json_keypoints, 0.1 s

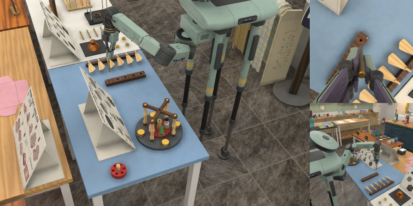R 680 -58 210, 12 7 -99, 56 -83 1, 7. Base. Camera 1093 1553 1430, -29 -66 -70, -93 38 2
{"arm": {"points": [665.6, -66.8, 329.0, 672.6, -47.1, 210.1, 687.5, -69.3, 210.3]}, "base": [0.0, 0.0, 0.000]}

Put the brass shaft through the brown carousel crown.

{"arm": {"points": [656.9, -69.7, 355.0, 666.9, -52.9, 236.2, 676.3, -70.8, 236.2]}, "base": [-0.1, 0.1, 0.000]}
